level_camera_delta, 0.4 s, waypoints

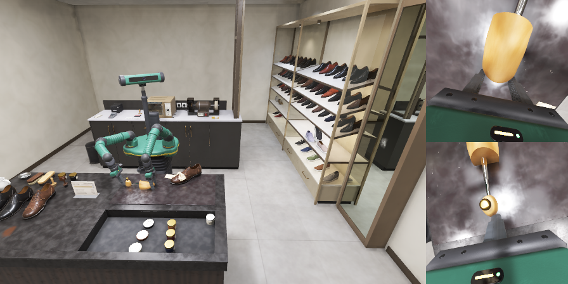R -751 1061 1444, 32 95 -1, -3 0 -100, 0. L -495 1072 1433, 13 99 0, 3 0 100, 58. Base. Camera 2045, 0 43 91, 100 0 0

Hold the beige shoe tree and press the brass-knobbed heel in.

R516500500500500497501 L488501500500501503496 B500500500
